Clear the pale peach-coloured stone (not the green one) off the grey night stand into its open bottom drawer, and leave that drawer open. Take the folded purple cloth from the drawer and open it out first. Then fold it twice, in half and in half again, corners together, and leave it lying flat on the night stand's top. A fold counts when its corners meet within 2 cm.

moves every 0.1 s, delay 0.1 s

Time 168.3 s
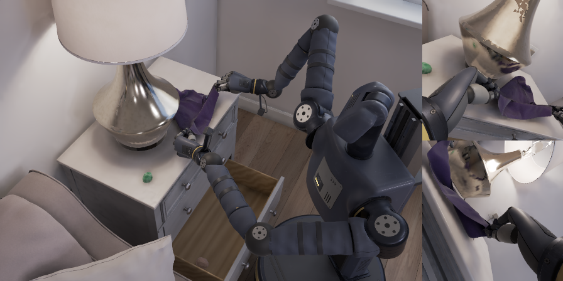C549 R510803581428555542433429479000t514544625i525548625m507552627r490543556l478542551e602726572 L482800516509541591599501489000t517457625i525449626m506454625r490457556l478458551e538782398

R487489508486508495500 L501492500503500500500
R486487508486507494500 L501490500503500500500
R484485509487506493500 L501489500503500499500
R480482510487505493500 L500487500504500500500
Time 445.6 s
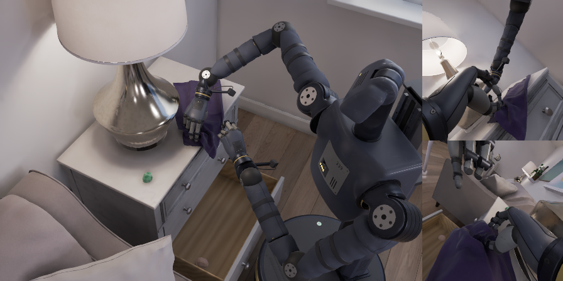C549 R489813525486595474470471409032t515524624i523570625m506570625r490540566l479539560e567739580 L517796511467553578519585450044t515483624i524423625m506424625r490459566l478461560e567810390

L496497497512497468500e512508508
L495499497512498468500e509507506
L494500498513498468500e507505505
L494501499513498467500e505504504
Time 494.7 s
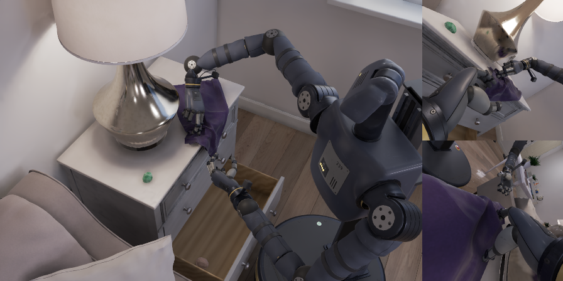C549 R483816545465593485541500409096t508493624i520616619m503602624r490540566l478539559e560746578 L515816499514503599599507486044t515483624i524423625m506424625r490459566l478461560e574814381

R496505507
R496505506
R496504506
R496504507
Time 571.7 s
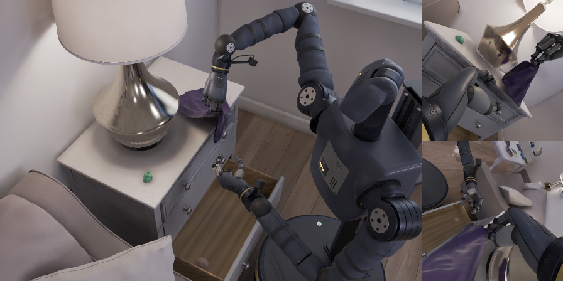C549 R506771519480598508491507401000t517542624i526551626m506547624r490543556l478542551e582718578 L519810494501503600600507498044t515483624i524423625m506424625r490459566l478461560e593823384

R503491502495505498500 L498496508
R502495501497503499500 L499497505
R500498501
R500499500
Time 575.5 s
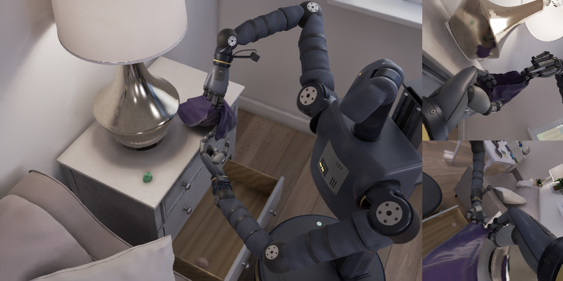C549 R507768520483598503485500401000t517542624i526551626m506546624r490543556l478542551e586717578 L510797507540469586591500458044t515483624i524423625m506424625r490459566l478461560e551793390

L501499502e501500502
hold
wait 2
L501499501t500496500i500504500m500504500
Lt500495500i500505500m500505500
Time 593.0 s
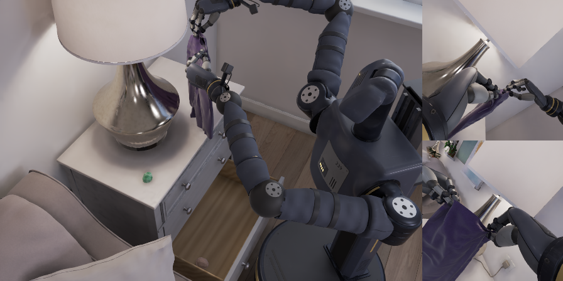C549 R491718555452586481420448471000t518542624i526551626m506546624r490543556l478542551e610706569 L495717523512506599599508487000t514460626i525452625m506449627r490457556l478458551e538730398

R518494499502507495500 L492497499499502501500
R518494499502507495500 L492497499500502501500
R516495500501506496500e514493489 L492497499500502500500
R512496500501505497500e510502497 L494498500
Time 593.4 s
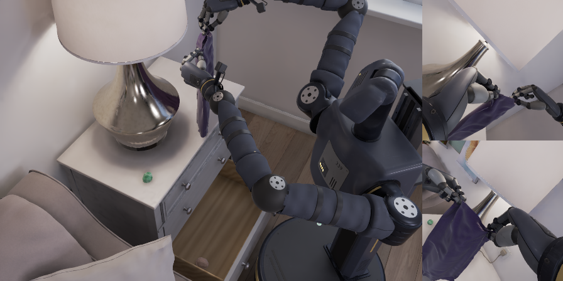C549 R499716555456589489414454478000t518542624i526551626m506546624r490543556l478542551e618698561 L492716523516506599598508484000t514460626i525452625m506449627r490457556l478458551e539726399

R508498501501503498500i492481491e506503499 L496498500500501500500
R505499500500502498500e503502500 L497499500
R502499499500501499500
hold
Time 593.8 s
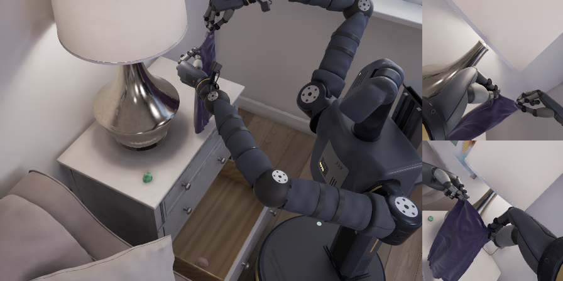C549 R503715555458591492411458483000t517542624i526552626m506546624r490543556l478542551e621699560 L490715523517506598598508482000t514460626i525452625m506449627r490457556l478458551e540722400

hold
hold
hold
R500499500
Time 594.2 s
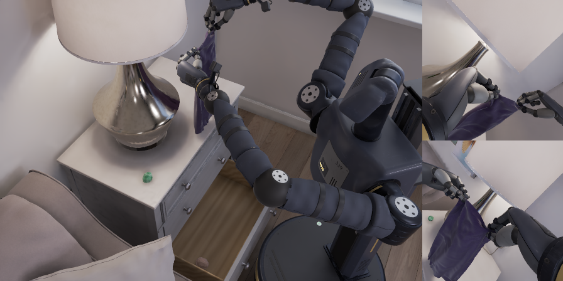C549 R503715555459591492411458483000t517542624i525552626m506546624r490543556l478542551e621699560 L490715523517506598598508482000t514460626i525452625m506449627r490457556l478458551e540722400

hold
hold
hold
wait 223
R500500501500499500500 L503500500
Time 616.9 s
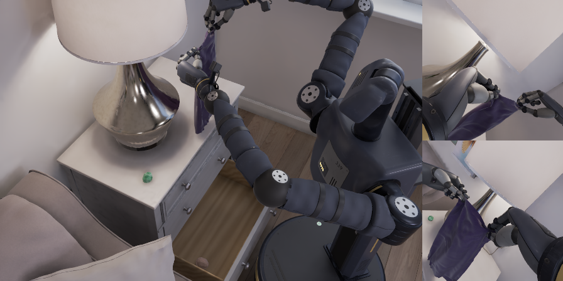C549 R503715555459591492411458483000t517542624i525552626m506546624r490543556l478542551e621699560 L490715523517506598598508482000t514460626i525452625m506449627r490457556l478458551e540722400

R499500503500498500500 L506500501
R498500506500496501500 L510500502
R497500508500494502500 L514500503
R495500509499492502500 L518500504e496514498
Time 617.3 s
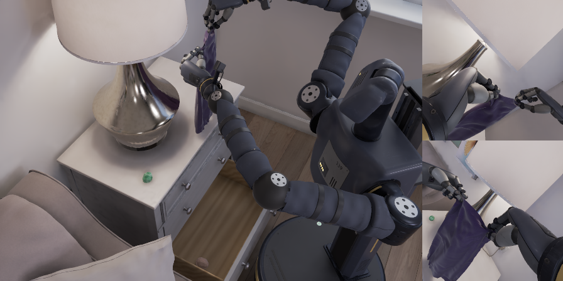C549 R502715557458590490412457479000t517542624i525552626m506546624r490543556l478542551e619701562 L493716524517506598598508482000t514460626i525452625m506449627r490457556l478458551e539724399

R494500508499491501500 L521500504
R494500506499490501500 L523500504
R495499503499490502500 L524500504500499500500e499507498
R496499500499489503500 L523500504e500501500
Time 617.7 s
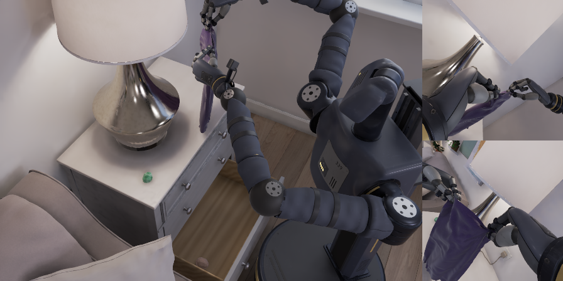C549 R499715560458589483417455467000t517542624i525552626m506546624r490543556l478542551e614709570 L502716526517507598598508483000t514460626i525452625m506449627r490457556l478458551e538730398

R497499498499488503500 L523498504
R497500495499487502500 L522499504500501500500e500498501
R498500493498486502500 L521500504e501494500
R498500491498486502500 L521500503e501495500
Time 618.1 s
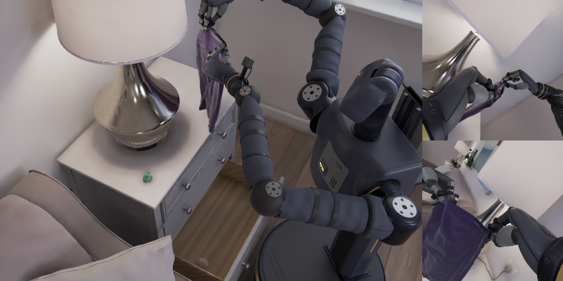C549 R498715558459587473427451453000t517542624i525552626m506546624r490543556l478542551e606716575 L512715528517507598598508483000t514460626i525452625m506449627r490457556l478458551e538730399

R499500489498486503500 L521501503500501500500e500500502
R499500487498486503500 L520500503e500501502
R500500485498486502500 L519500503500501500500e501496502
R500500485498488501500 L516499502e502491501
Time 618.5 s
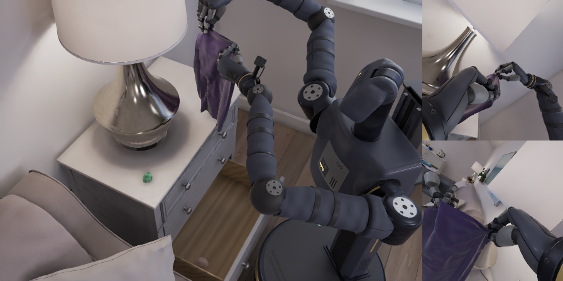C549 R498715552462584462440446440000t517542624i525552626m506546624r490543556l478542551e599722579 L521716529517507598598508482000t514460626i525452625m506449627r490457556l478458551e538729399

R501500487498491501500 L513500501e502492501
R501500490499494501500 L509500501e501496501
R501500493500496501500 L506500501e500500501
hold
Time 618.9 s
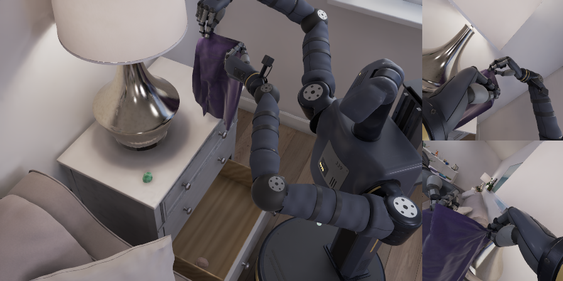C549 R498715547466583456449444434000t517542624i525552626m506546624r490543556l478542551e593725580 L526715530518507598598508482000t514460626i525452625m506449627r490457556l478458551e539727400

hold
hold
hold
hold
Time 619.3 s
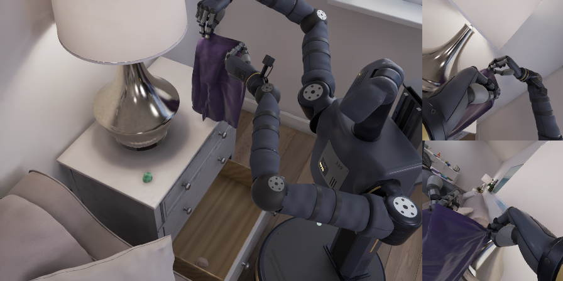C549 R498715547466583456450444434000t517542624i525552626m506546624r490543556l478542551e593726580 L526716530518507598598508482000t514460626i525452625m506449627r490457556l478458551e539727400

hold
hold
hold
hold
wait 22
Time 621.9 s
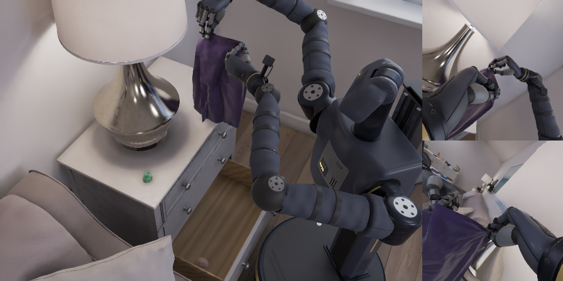C549 R498715547466583456450444434000t517542624i525552626m506546624r490543556l478542551e593726580 L526716530518507598598508482000t514460626i525452625m506449627r490457556l478458551e539727400

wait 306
R499500500
R498500501499501500500 L499499499
R496500503499502501500 L495499499
R494500506499503501500t502530484 L490500499
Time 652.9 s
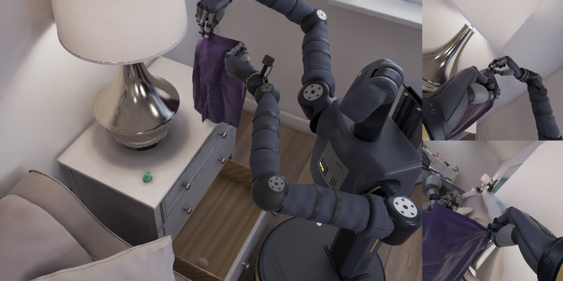C549 R498715547466583455449444435000t517542624i525552626m506546624r490543556l478542551e593726580 L526715530518507598598508482000t514460626i525452625m506449627r490457556l478458551e539727400

R491500509498505501500 L486500499501500500500
R489501510498507502500 L481500498501499500500e500501499
R488501511498509503500 L477500498e500500500
R487501510497509503500 L476500497e500500499
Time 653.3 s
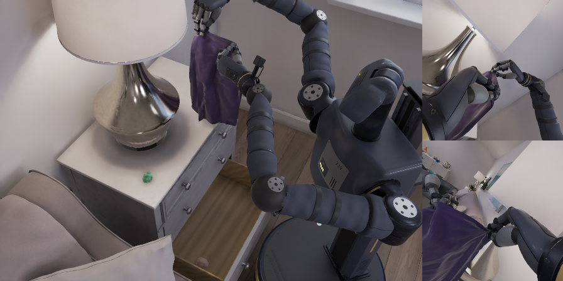C549 R493715551460580456445441441000t517542624i525552626m506546624r490543556l478542551e593726580 L518716530517506598598508483000t514460626i525452625m506449627r490457556l478458551e538727400

R487501508497509503500 L476500496501499500500e500500499
R486503506497509503500 L474500496501498500500e500501500
R486502505497509503500 L474501496e500500501
R486502504498509503500 L475501495501499500500e500500500
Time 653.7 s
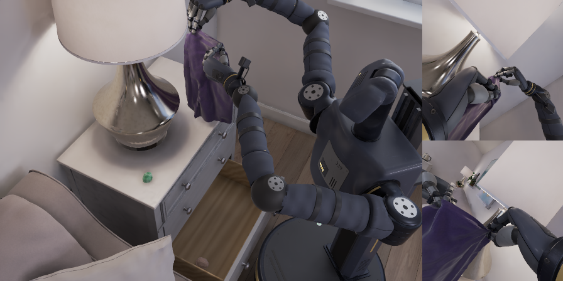C549 R487716555450576459441436452000t517542624i525552626m506546624r490543556l478542551e595727580 L507716529516505599598508484000t514460626i525452625m506449627r490457556l478458551e538727400

R487502503498509504500 L475500495501498500500e500502501
R487502502498509504500 L476501495e499505503
R487502501498509503500 L476502495501499500500e499506503
R487504500498509503500 L476502494501498500500e499504504
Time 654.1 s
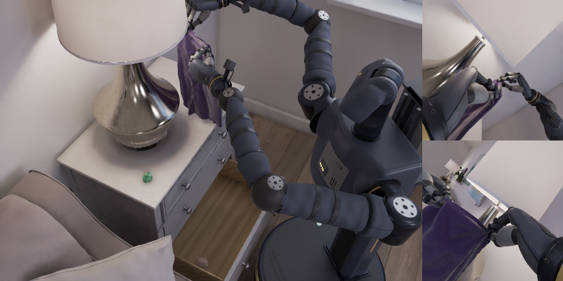C549 R481717556441572464438431462000t517542624i525552626m506546624r490543556l478542551e596727580 L497716527514504599599508486000t514460626i525452625m506449627r490457556l478458551e538728401

R488504499498508503500 L477502494
R490503499499507503500 L480501495
R492502499499506503500 L484501496500499500500
R495501499499504502500 L489501497
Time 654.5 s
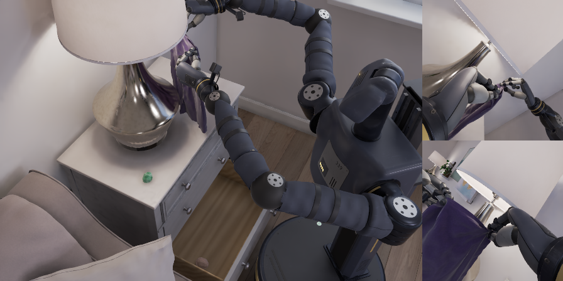C549 R475718557434569470437428471000t518542624i525552626m506546624r490543556l478542551e597725580 L487717525513503599599508487000t514460626i525452625m506449627r490457556l478458551e538728402

R497501499 L494501498
R499500499500501500500 L497500499
L499499499
hold
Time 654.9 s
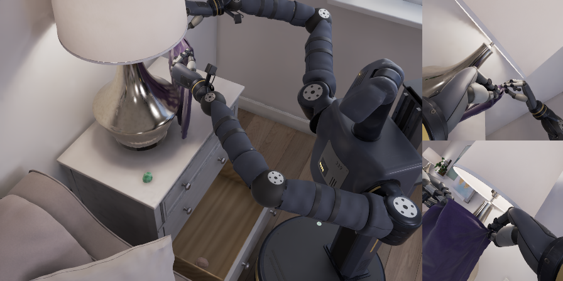C549 R474719556433568471437427474000t518542624i525552626m506546624r490543556l478542551e597724580 L484718524512503599599508488000t514460626i525452625m506449627r490457556l478458551e539728403

R500500500 L501499499501499500500
R500500500
L500500500500500500500
L500500500
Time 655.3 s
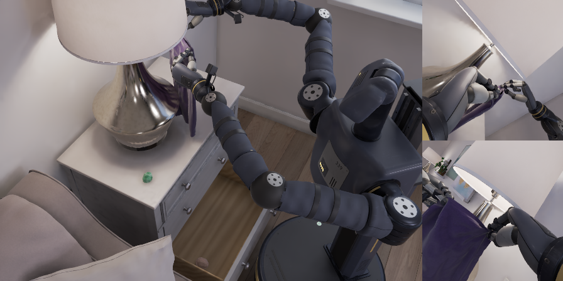C549 R474719556433568471437427474000t518542624i525552626m506546624r490543556l478542551e597724580 L484717524511503599599508489000t514460626i525452625m506449627r490457556l478458551e538729403

hold
L500500499
hold
hold
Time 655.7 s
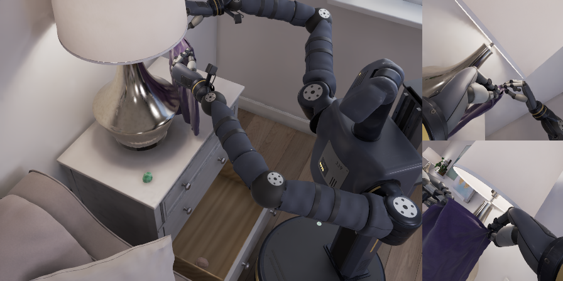C549 R474719556433568471437427474000t518542624i525552626m506546624r490543556l478542551e597724580 L484717524511503599599508488000t514460626i525452625m506449627r490457556l478458551e539728403

hold
hold
hold
hold
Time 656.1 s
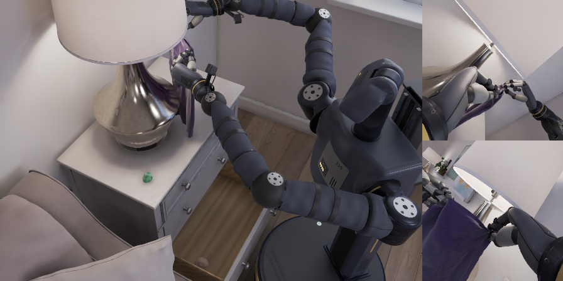C549 R474719556433568471437427474000t518542624i525552626m506546624r490543556l478542551e597724580 L484717524511503599599508488000t514460626i525452625m506449627r490457556l478458551e539728403

hold
hold
hold
hold
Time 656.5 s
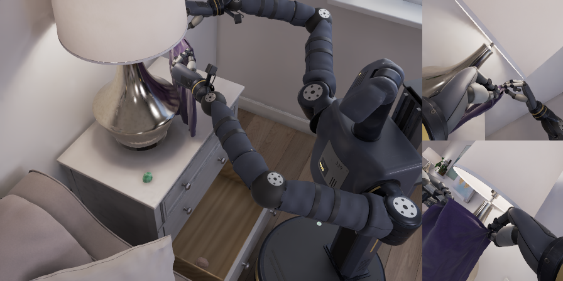C549 R474719556433568471437427474000t518542624i525552626m506546624r490543556l478542551e597724580 L484717524511503599599508488000t514460626i525452625m506449627r490457556l478458551e539728403

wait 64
R501501500 L501501500
R503502500500500499500 L503502501
R505504501501500498500 L505505502
R507507502502500497500 L507507502500501500500
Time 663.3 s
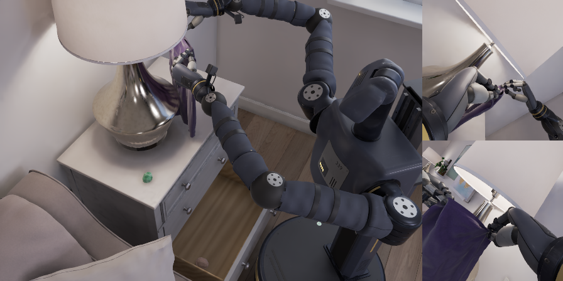C549 R474719556433569471437427474000t518542624i525552626m506546624r490543556l478542551e597724580 L485718524511503599599508488000t514460626i525452625m506449627r490457556l478458551e538729403

R509510503502500496500 L508508503
R510511504502500495500 L510509503500501500500
R511511504503500495500 L512511504
R512512504503500494500 L512511504499501500500
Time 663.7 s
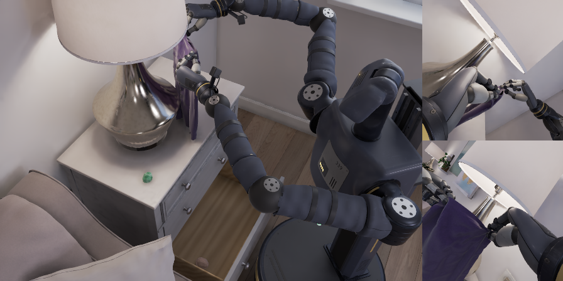C549 R478723558437573473433432472000t518542624i525552626m506546624r490543556l478542551e601723579 L488722526513503599599508487000t514459626i525452625m506449627r490457556l478458551e538734403

R513512504502500494500 L512511505
R513512504502500494500e510497497 L513511505498501500500
R512511505503500494500e509497497 L513512505498502500500
R512511505503500494500e508496497 L512512504
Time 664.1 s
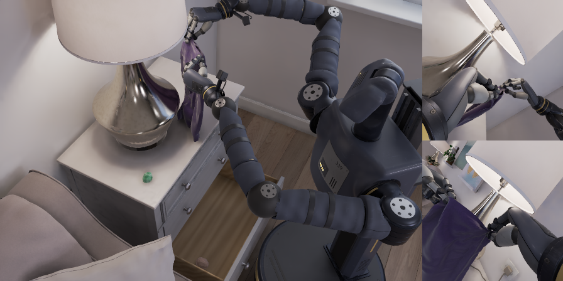C549 R484729560444579476427439469000t518542624i525552626m506546624r490543556l478542551e605721577 L494727528514505599599507486000t514459626i525452625m506449627r490457556l478458551e537739403

R512512504503500494500 L512512504499501500500e499514502
R511512503502500494500 L512512504498501500500e500513500
R511512503502500494500 L511513503498500501500e499512500
R510512503503500494500 L510512503498500501500
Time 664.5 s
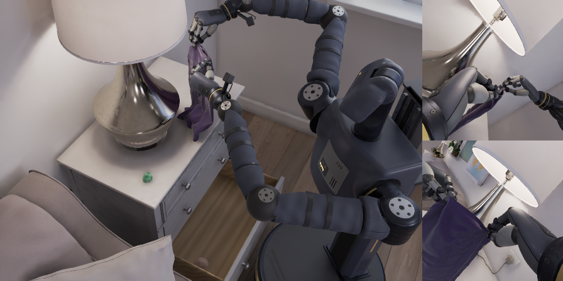C549 R489735562451585479422447467000t518542624i525552626m506546624r490543556l478542551e608719576 L499732530516507599598507484000t514459626i525452625m506449627r490457556l478458551e537744403

R509511503503500495500 L509511503
R507509502502500496500 L507509502499501501500
R504506501501500497500 L504506501
R503504501 L503504501
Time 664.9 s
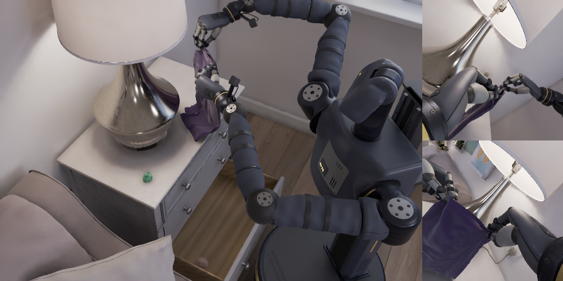C549 R494740563458589483418454465000t518542624i525552626m506546624r490543556l478542551e611717574 L503737531516510598598508483000t514460626i525452625m506449627r490457556l478458551e537748403

R502501500500500499500
hold
R500500500 L500500499
hold
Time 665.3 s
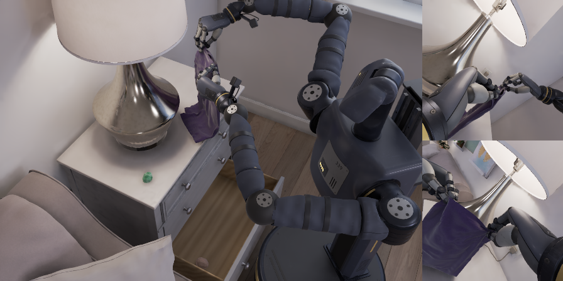C549 R494741564459590483417456465000t518542624i525552626m506546624r490543556l478542551e611716574 L504738532516510598598509483000t514460626i525452625m506449627r490457556l478458551e537749403

hold
hold
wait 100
R499499499 L499499499
R497499498 L497499499
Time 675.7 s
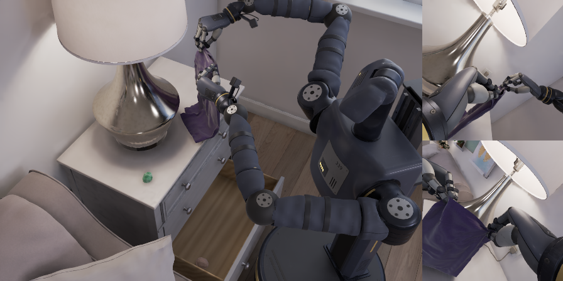C549 R494741564459590483417456465000t518542624i525552626m506546624r490543556l478542551e611716574 L504739531516510598598508483000t514459626i525452625m506449627r490457556l478458551e537749403

R495498498500500501500 L494499498
R492498498499500502500 L492499497501499500500
R490497497499500503500 L490499496
R488497496499500503500 L488499495
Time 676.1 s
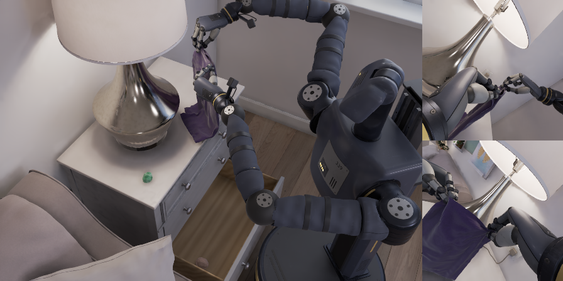C549 R491740563458589482418454465000t518542624i525552626m506546624r490543556l478542551e609716575 L501738531515509598598509484000t514459626i525452625m506449627r490457556l478458551e537749403

R488497496499500502500 L487499495501500499500
R487497495499500502500 L486498495
R487496495499500503500 L487498495501499500500
R488496496499500503500 L487498495
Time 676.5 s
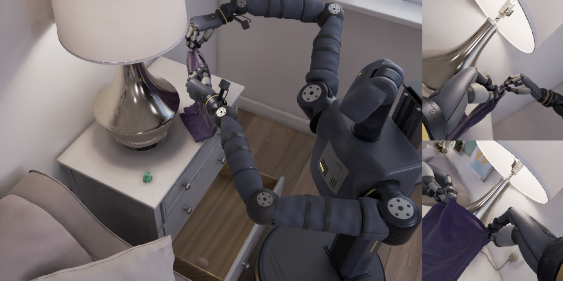C549 R486739561455587481420451466000t518542624i525552626m506546624r490543556l478542551e605717576 L495737529515508599598508484000t514459626i525452625m506449627r490457556l478458551e537747403

R490497497499500503500 L489498496501499500500
R492498497 L491498497
R494498498 L494499498
R496499499500501501500 L497500498
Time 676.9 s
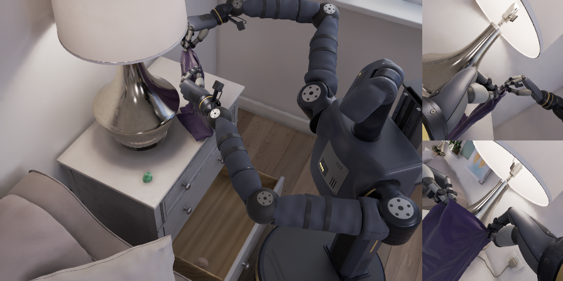C549 R481738560452585480422448466000t518542624i525552626m506546624r490543556l478542551e601718577 L490737527514507599599508485000t514459626i525452625m506449627r490457556l478458551e537747403

R499499499 L499500499
hold
hold
hold
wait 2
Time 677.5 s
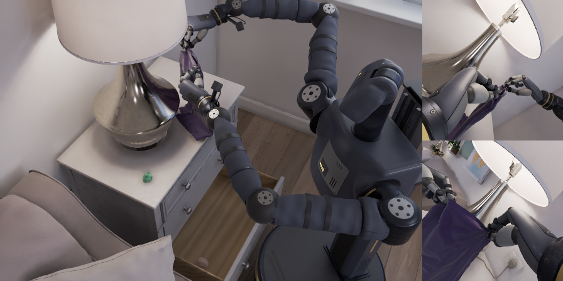C549 R480737559451585480422447467000t518542624i525552626m506546624r490543556l478542551e600717577 L489737527514507599599508485000t514459626i525452625m506449627r490457556l478458551e537746403

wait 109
R499500500 L499500499
R498500499 L497500498
R497500498499501501500 L494501497
R496501498 L491501496501500500500
R495501498500502501500 L489501496
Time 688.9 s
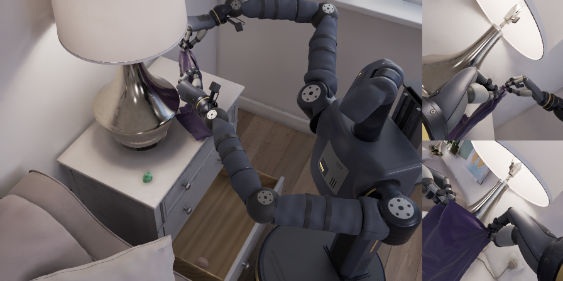C549 R479737559450584480422446468000t518542624i525552626m506546624r490543556l478542551e600717577 L487737526514507599599508485000t514459626i525452625m506449627r490457556l478458551e537746403

R494501497500502501500 L487502496501499499500
R494502496499502501500 L487501495
R494502496499502501500 L487501494
R495501497500502501500 L488501495
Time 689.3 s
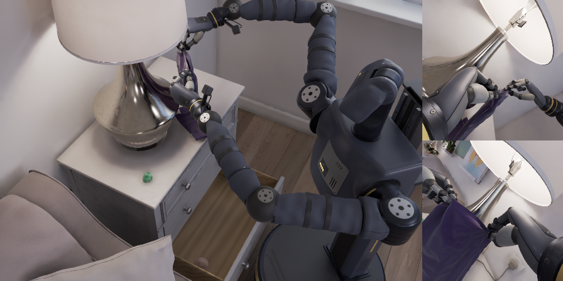C549 R477738558449583480422445471000t518542624i525552626m506546624r490543556l478542551e599717577 L482738524513505599599508486000t514459626i525452625m506449627r490457556l478458551e537745403

R496501497500502501500 L491501496501500500500
R497500497 L494501497
L496501498
R499500499 L498500500
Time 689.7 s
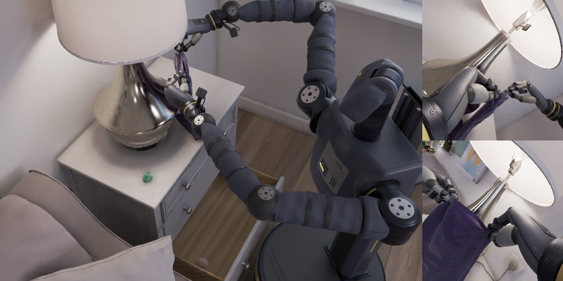C549 R475739557447583481422444472000t518542624i525552626m506546624r490543556l478542551e597715577 L478738523513504599599508486000t514459626i525452625m506449627r490457556l478458551e537744404

hold
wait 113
R500499500 L500499499
hold
R500498500499501501500 L499498499
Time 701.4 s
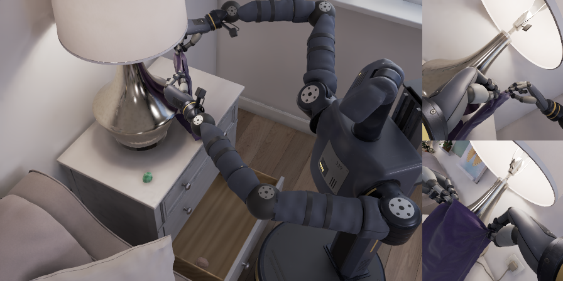C549 R475739557447583481422444472000t518542624i525552626m506546624r490543556l478542551e597715577 L478738523513504599599508486000t514459626i525452625m506449627r490457556l478458551e537744404

R500497500 L499497499
R500496500 L499495499
R499496499500500501500 L498495499
R499496499 L498495499500499500500
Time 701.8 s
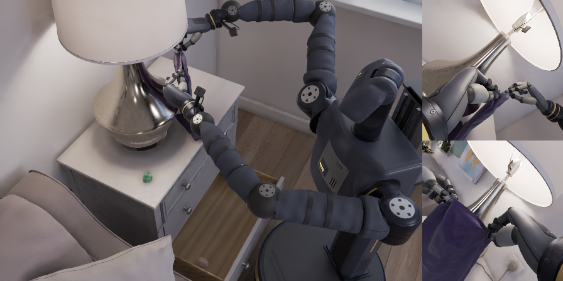C549 R474737557446582481422443473000t518542624i525552626m506546624r490543556l478542551e597715577 L477737522513504599599508486000t514459626i525452625m506449627r490457556l478458551e537742405

R500496499499500501500 L498495499
R500496499 L499496499
R500497499500500501500 L500498499
R500498499 L500499499
